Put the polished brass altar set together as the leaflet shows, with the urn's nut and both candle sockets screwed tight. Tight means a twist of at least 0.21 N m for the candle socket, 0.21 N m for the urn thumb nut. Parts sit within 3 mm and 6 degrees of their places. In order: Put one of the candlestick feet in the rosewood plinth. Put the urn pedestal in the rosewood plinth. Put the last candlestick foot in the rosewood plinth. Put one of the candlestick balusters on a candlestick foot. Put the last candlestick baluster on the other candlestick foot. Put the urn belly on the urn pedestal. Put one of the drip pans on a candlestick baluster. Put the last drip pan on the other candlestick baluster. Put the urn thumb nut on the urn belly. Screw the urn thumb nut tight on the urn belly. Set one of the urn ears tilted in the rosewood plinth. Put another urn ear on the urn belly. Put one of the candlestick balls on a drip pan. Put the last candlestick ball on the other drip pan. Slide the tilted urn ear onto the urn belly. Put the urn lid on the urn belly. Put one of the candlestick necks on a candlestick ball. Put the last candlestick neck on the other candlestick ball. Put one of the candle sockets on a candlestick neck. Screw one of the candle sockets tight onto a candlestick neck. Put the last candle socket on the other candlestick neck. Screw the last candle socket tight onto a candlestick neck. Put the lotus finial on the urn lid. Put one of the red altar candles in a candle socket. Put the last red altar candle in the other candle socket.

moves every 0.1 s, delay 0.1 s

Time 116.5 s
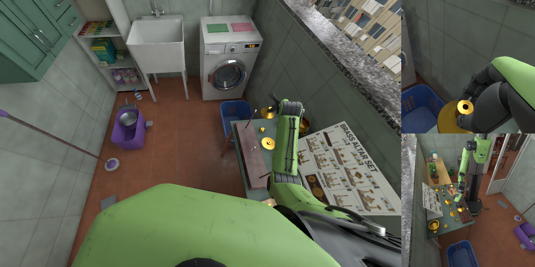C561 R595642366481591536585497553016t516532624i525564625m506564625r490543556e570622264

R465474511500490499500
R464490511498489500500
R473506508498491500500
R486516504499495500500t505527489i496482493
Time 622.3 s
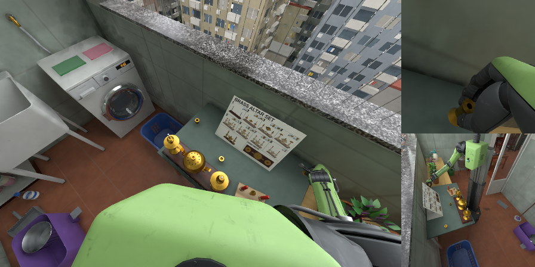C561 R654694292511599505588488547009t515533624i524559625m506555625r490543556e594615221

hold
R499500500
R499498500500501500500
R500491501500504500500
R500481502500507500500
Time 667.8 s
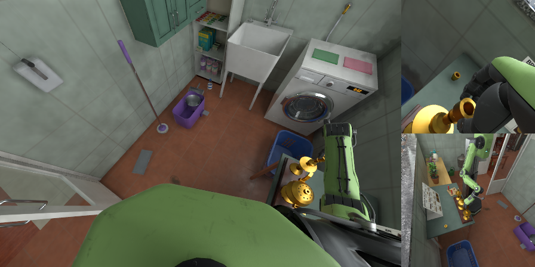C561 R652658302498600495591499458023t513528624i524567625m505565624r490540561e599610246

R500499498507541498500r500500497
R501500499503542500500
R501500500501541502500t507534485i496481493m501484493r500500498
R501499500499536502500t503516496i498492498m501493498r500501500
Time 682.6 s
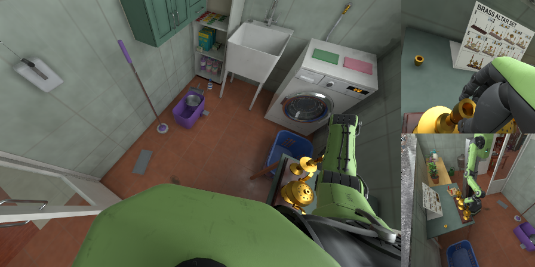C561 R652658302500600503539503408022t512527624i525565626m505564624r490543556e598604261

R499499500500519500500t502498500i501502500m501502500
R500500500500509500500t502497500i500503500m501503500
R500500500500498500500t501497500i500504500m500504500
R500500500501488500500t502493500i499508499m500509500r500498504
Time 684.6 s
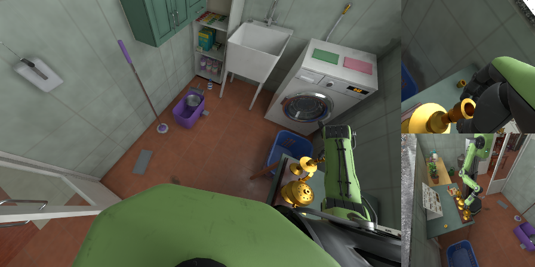C561 R652658302499599487598499479023t514527624i524566625m505565625r490540564e600610243

R500499497511540497500t507538482i496479492m500480491
R500500498508540498500t507540481i497478492m500479491r500501497
R500500499505540499500t507541480
R500500500502541500500r500501497
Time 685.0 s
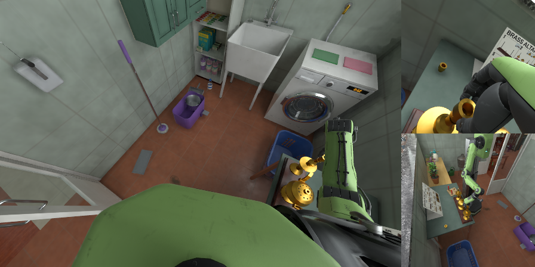C561 R652658302500600502571502429023t514527624i525565625m506564624r490541560e599609251

R500500501500539501500t504529489i497486495m499486494r500500499
R500500501499533501500t501507498i498497499m499497499r500500501
R500500501499525501500t500499500i499502500m499501500
R500500501500515500500t501498500i499503500m500503500
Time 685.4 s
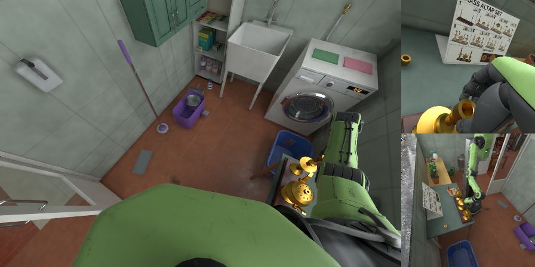C561 R652658301500600503526503403025t514525624i525565625m506565624r490541559e599601266

R500500500500505500500t501497500i500504500m500504500
R500500500500494500500t501495500i500505500m500505500r500499501
R501499500501483499500t501495500i500506500m500506501r500499503
R501500499501470498500t501497500i499504500r500499504
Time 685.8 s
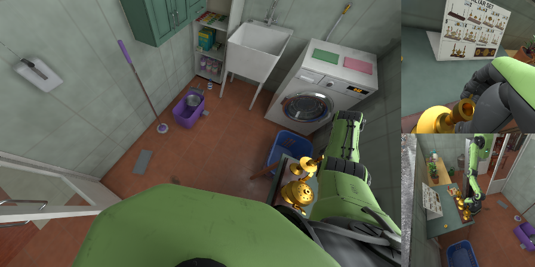C561 R652658302499600503524503403034t514521624i525570625m506570624r490541560e599598270

R500500499501461498500t501500500r500500504
R499500500498454499500t500501500r500500503
R500500502494448501500t500502500i500499500m500499500r500500502
R500500503489446503500t500505500i500495500m500495500
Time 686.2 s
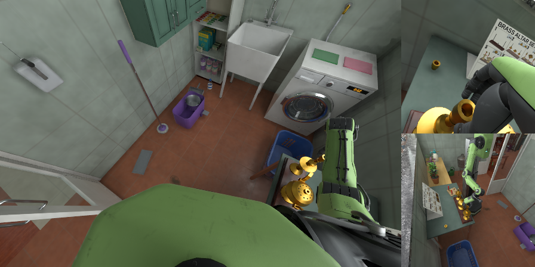C561 R652658301500600502574501433038t515520624i524573625m506573625r490540565e599608254

R500501505484446504500
R499501505484452503500t500504500i500495500m500495500
R498501504486460501500t500501500i500495500m500495500
R498501502491475500500t500498500i500495500m500495500
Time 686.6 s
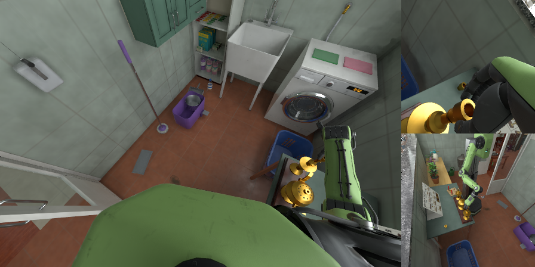C561 R652658302502598480600498500029t515524624i524568625m506568625r490540566e599610242

R499500501497491500500t500501500i500499500m501500500
R500500500502506500500t501519495i499491497m500493496r500500499
R500500500506516501500t503535487i498484494m500485492r500500497
R500500499510526500500t505542481i497479492m499480491
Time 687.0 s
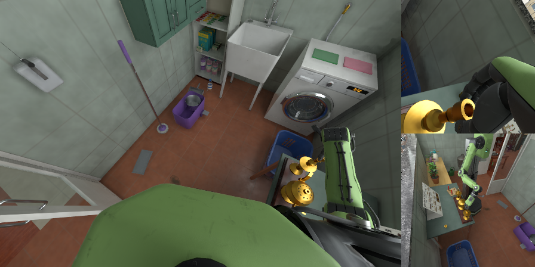C561 R652658302504597477600498508025t515525624i524566625m506565625r490540565e600610240

R500499498512534499500m499481491r500500497
R500499498513538498500t508541481i496479492m499480491r500500497
R500499498513539497500
R500499498511540497500r500501497
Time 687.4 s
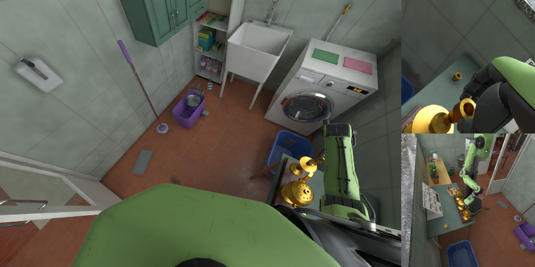C561 R652658302498600494592499461023t513527624i524565625m506565624r490540561e599610245

R500500499508541498500
R500500500504541500500r500501497
R500500501501541502500t508541481m498481492
R501500501500537502500t504521494i499490497m499491497r500500499
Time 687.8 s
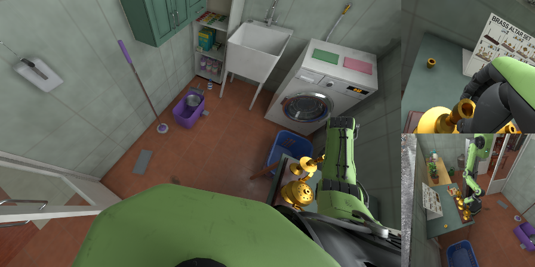C561 R652658302500600504555503416023t513526624i524565625m507565624r490541558e599607256

R500500501499531501500t499500500i500501500m501500500r500500502
R499499500500521500500t500498500i500502500m502502500
R500500500500511500500t500497500i500503500m501503500
R500500500500500500500t501497500i500503500m500504500
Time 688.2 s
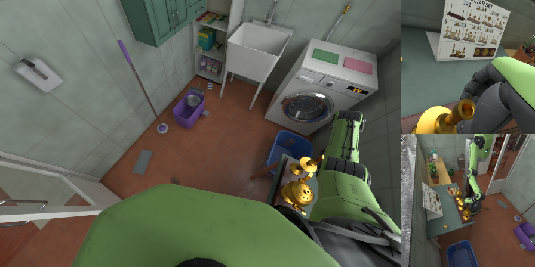C561 R652658302500600503518503402028t512524624i524567625m507566624r490541559e599599270

R500500501501490500500t502494500i500506500m500507501r500499502
R501500500501478499500t502496500i500504500r500499504
R501500499501466498500t501498500i500503500m500503501r500499505
R500500499500458498500
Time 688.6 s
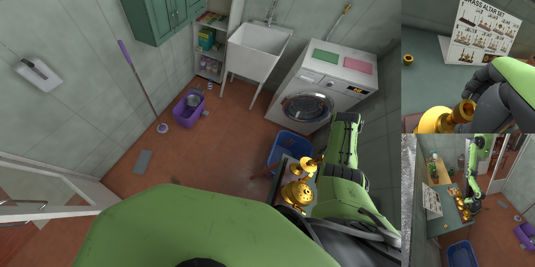C561 R652658301500600503538503408038t514519624i524572625m507573625r490540562e599602266

R499500500497451500500t501501500r500500503
R500500502492447502500t501505500i500497500m499496500
R500500504487446504500t501506500i500496500m499495500
R500501505484448504500i500496500m500495500
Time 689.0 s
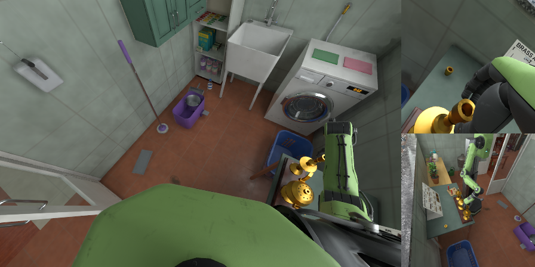C561 R652658302499600496590499456034t515522624i524571625m506571625r490540566e599609248

R499501505484455502500t500501500i500496500m500495500
R498501503487465500500t500498500i500496500m500495500
R499501501493480499500i500496500m500495500
R499501501498493500500t500501500i499500500m500499500
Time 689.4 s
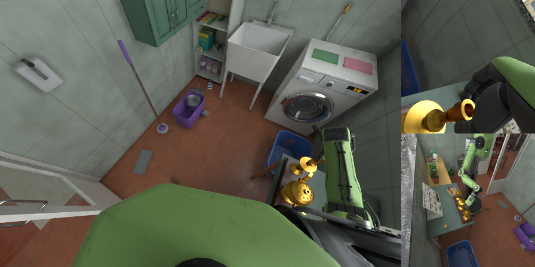C561 R652658302505597475599498514029t515523624i524567625m506566626r490540566e600610240

Rt501518496i499493498m500493497r500500499
Rt503534488i498485495m499486493r500500497
Rt505543481i498479492m499480489
R499499501501502500500t505540481i497479492r500500497
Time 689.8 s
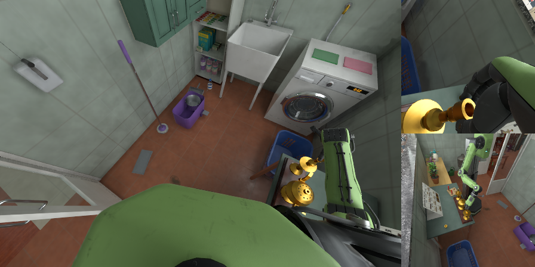C561 R652658302506597475599498516024t515526624i524566625m506564625r490540564e600610240

R500499501502504500500t506541481i496478492m500479490r500500497
R500499500504511500500i496478492
R500499500507520500500r500501497
R500499500511529500500
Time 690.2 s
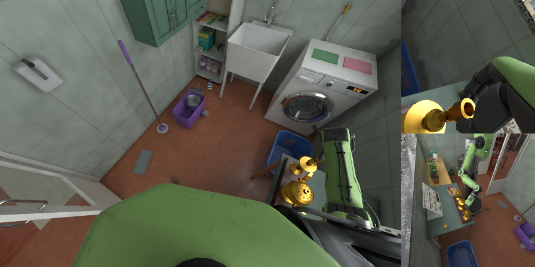C561 R652658302503598478600498505023t514527624i524566625m509564625r490540561e600610240

R500499499513536499500t508541480r500501497
R499499499513539498500
R499499499512540497500
R499500500510541497500t511542480m495478489r500501498
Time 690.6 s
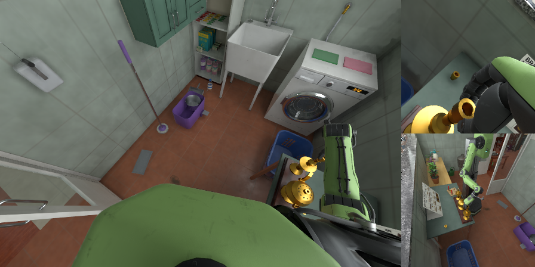C561 R652658302499600495590499456023t512526624i524565625m510564625r490541558e599610246

R500500501507542498500
R500500501503542500500
R500500501500541502500t507533488i498484495m500484494
R500500502499535502500t501512497i500494498m501495498
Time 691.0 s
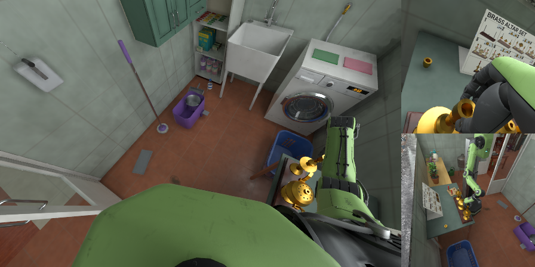C561 R652658301500600503550503413023t516526624i523565625m504562624r490542556e599607257

R501499502500528501500t497500500i500501500m502502501r500500501
R501500501500517500500t498498500i500502500m501503500
R501500501500508500500t499497500i500503500m501504500
R500500500500497500500t501496500i500504500m501504500
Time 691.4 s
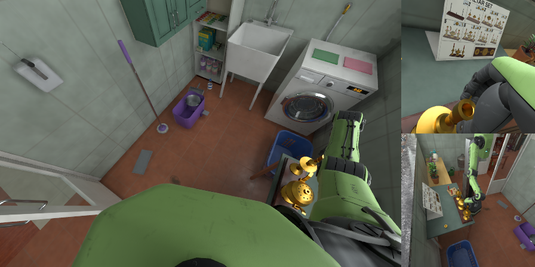C561 R652658301500600503518503402028t513523624i524567625m507566625r490542557e599598270

R500499500501487499500t502494499i500507500m500508500r500499504
R501500499501473498500t502497500i500505500m500508500r500499505
R501500499501462498500i500502500m499504500r500499505
R500500499499455499500t501501500r500499505
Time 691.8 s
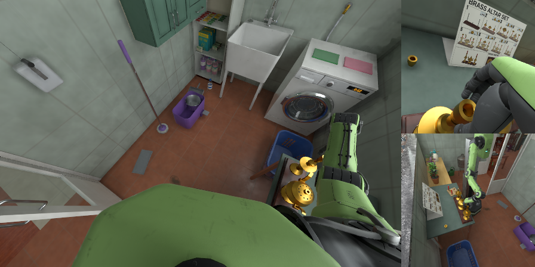C561 R652658301501600504544503410040t514519624i524574625m507574625r490541561e598603264

R499500501495450501500r500499504
R500500503490446503500t500506500i500495500m500496500
R499501505485446504500t500505500
R499501505484450503500i500495500m500496500
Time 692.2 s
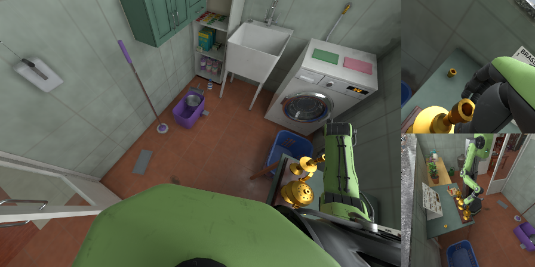C561 R652658302499600493593499463034t515522624i524571625m506572625r490540565e599610247

R498501504485458501500t500504500i500495500m500496500
R499500502490472500500i500495500m500496500
Rt500499500i499500500m500496500
R500501501501503500500m500496501
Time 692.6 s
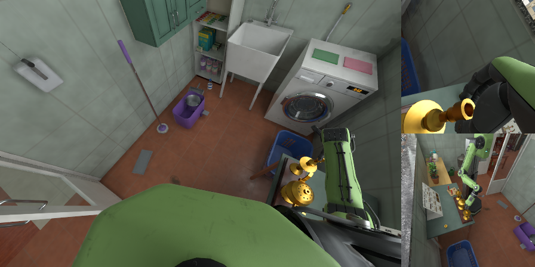C561 R652658302506597475599498514028t515524624i524567626m506567625r490540565e600610240

R500501500505514501500m500496501
R500500499509524500500t501515497i499491498m500495498
R500499498512532499500t502529491i499484496m499489494r500500497
R500499497513537498500t504536486i498481494m499484492
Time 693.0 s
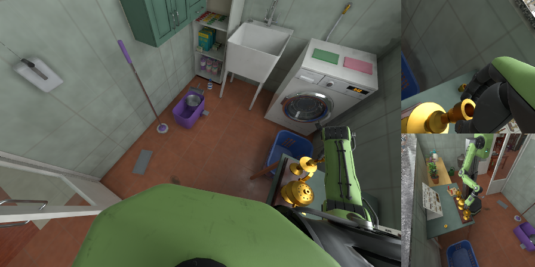C561 R652658302500599484599498490026t515525624i523566625m506566626r490540565e599610242

R500499497513539497500t504531489i498484495m499486494
R499499497511539497500t505531489i497484495m500486494r500500497
R500499498508540498500
R500499499504541500500r500501497
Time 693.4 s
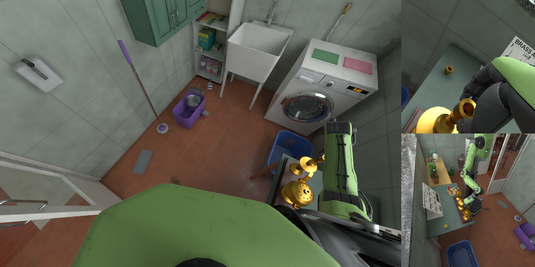C561 R652658302500600501579501438024t514526624i524565625m506565625r490540561e599609248

R500499500501541502500
R500499500500538502500t503518495i499491497m499492497r500500499
R500499500499532501500t500502500i500499500m500499500r500499501
R499499500499523500500t500499500i500501500m500501500
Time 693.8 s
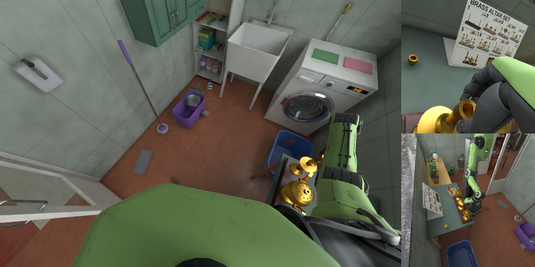C561 R652658301500600503533503406024t513526624i524565625m506565624r490541559e598603264

R499499500500513500500t500498500i500503500m500503500
R499500500500502500500t501497500i500504500m500504500
R500500500500492500500t501494500i500507500m500507500r500500502
R501500499501480499500t501496500r500500503
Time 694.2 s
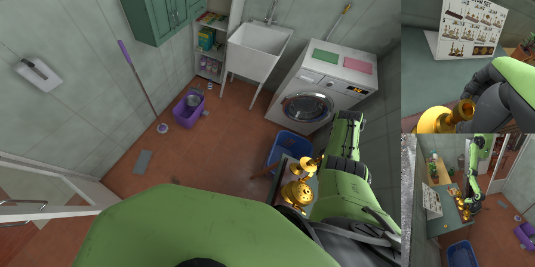C561 R652658302500600503519503402031t513523624i524569626m506569625r490540560e599598271

R501500499501468498500t501498500i500503500m500503501r500500504
R500500499501459498500r500500503
R500500500498453500500t501501500r500500503
R500500502493448502500t501504500i500496500m500497500
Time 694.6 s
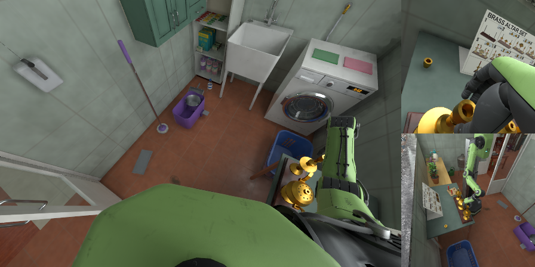C561 R652658301501600503563502423039t514519625i524573626m506573626r490540565e598607257

R500500504488446503500t501506500i500494500m500494500
R499501505484446504500i500494500
R499501505484453502500t500505500i500494500m500494500
R498501503486463500500t500499500i500494500m500494500
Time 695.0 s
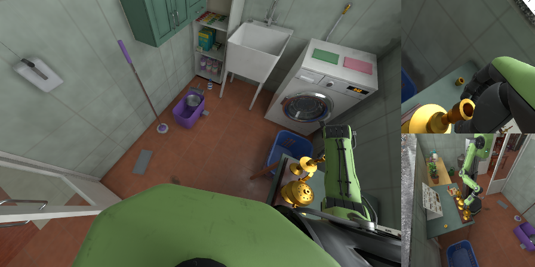C561 R652658302500599484599498488029t515524625i524568626m506568626r490540566e599610244

R499501502492478500500i500499500m500494500
R499501501498494500500t500514496i499492497m500494497r500500499
R499500500503509501500t503532489i498484494m500488494r500500497
R499500500507519501500t505545479i497477491m499482490
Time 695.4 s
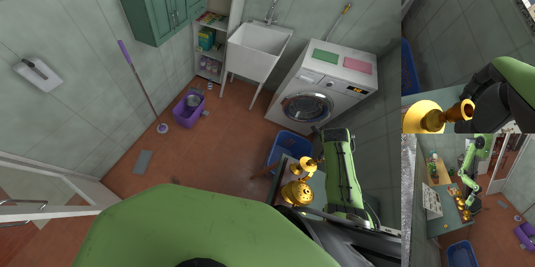C561 R652658302505597476599498513025t515525624i524566626m506564626r490540566e600610240

R500499499510527500500t505538484i497480493m499484492r501500497
R500499498513534499500t507540482i496479492m499482491r501500497
R500499498513539498500t508542480i495478491m499481490
R500499498513540497500m499481491r500500497
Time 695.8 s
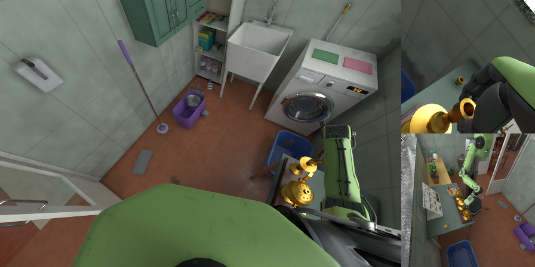C561 R652658302499600490596499471023t513527624i525565625m506564625r490540562e599610244

R500499499510540497500t509542480r500500497
R500499499507541498500
R501499500503541500500r500501498
R501499501501541502500t508537484i496481493m501485493
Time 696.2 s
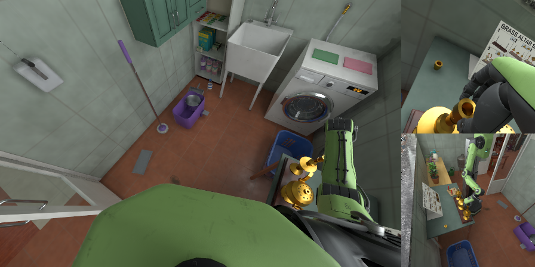C561 R652658302500600503564502423022t513526624i525565625m505563624r490540558e599608253

R501499501500536502500t503517496i498492498m501493498
R501499501499529501500t500499500i500501500m500501500r500499501
R501499500500519500500t500498500i501502500m499502500
R500499500500510499500t500497500i500503500m499503500
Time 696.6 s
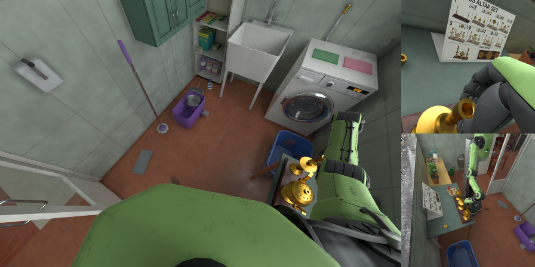C561 R652658301499600503522503402026t512525624i524566626m505565625r490540558e599600268

R500500500500499500500t501497500i500504500m500503500
R501500500501488500500t502494500i500506500m500508501r500500503
R501500499501475499500t502496500i500505500m501506501r500500505
R500500499501464498500t502498500i499503500r500500505
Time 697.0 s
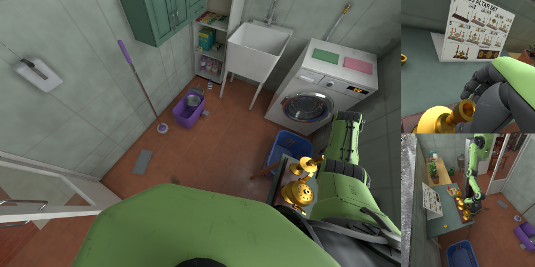C561 R652658301500600503529503404036t514520624i525571626m505571625r490540560e599600268

R499500499500456498500t501501500m501501500r500500504
R500500501496451501500r500500503
R500500503491447503500t500506500i500495500m501495500
R500500505486446504500t500505500
